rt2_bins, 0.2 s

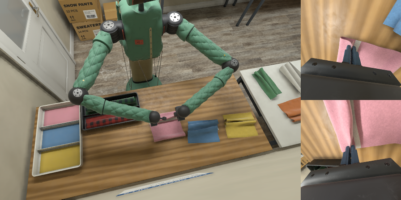R 694 -53 53, -23 -1 -97, 97 0 -23, 4. L 696 162 51, -23 0 -97, 97 0 -23, 4. Base. Camera 1080 -156 1272, -42 9 -90, 21 98 1

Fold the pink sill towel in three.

0 135 129 118 129 131 128 245 135 128 118 129 131 128 245 128 128 128
